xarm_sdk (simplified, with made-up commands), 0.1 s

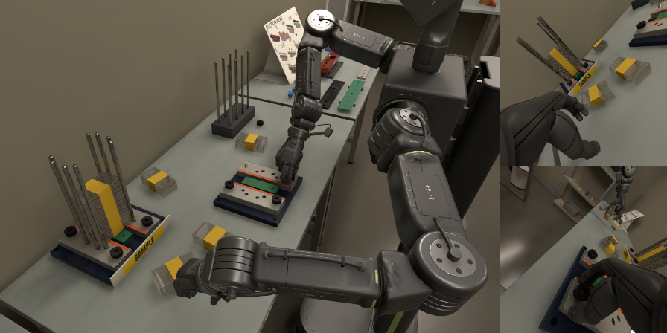R 318 115 51, 0 -3 -100, 12 99 -3, 38, tips 13 14 104, 20 64 105, 6 65 105, -8 34 55, -18 33 50. L 338 586 102, 0 0 -100, -98 20 0, 43, tips 13 -11 104, 20 -67 105, 5 -67 105, -8 -34 55, -18 -32 50. Base. Camera 103 882 691, 33 -72 -61, -91 -42 1
right.set_servo_cartesian([318.2, 114.9, 51.0, -178.2, 0.3, 172.8])
right.set_gripper_position(404)
right.move_thumb(12.8, 13.5, 104.5)
right.move_index(19.6, 64.2, 105.0)
right.move_middle(5.6, 64.7, 105.3)
right.move_ring(-8.4, 33.5, 55.5)
right.move_little(-18.2, 33.1, 49.6)
left.set_servo_cartesian([337.9, 586.0, 101.7, 179.8, 0.0, -101.4])
left.set_gripper_position(451)
left.move_thumb(13.0, -11.4, 104.3)
left.move_index(20.3, -66.9, 105.2)
left.move_middle(5.1, -66.8, 105.0)
left.move_ring(-8.2, -34.1, 55.2)
left.move_little(-18.1, -32.4, 50.3)
base.move(0.0, 0.0, 0.0)

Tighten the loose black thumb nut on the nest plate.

right.set_servo_cartesian([321.5, 118.7, 54.2, -179.7, 0.4, 190.1])
right.move_thumb(12.8, 13.6, 104.5)
right.move_index(19.7, 64.4, 105.0)
right.move_middle(5.6, 64.8, 105.4)
right.move_ring(-8.5, 33.5, 55.5)
right.move_little(-18.1, 33.1, 49.7)
left.set_servo_cartesian([337.7, 586.5, 101.3, 179.8, 0.1, -101.4])
left.set_gripper_position(450)
left.move_thumb(12.8, -11.5, 104.3)
left.move_index(20.3, -66.7, 105.1)
left.move_middle(4.6, -66.6, 105.0)
left.move_ring(-8.3, -33.5, 54.5)
left.move_little(-18.0, -32.4, 50.4)
base.move(0.1, 0.0, 0.0)
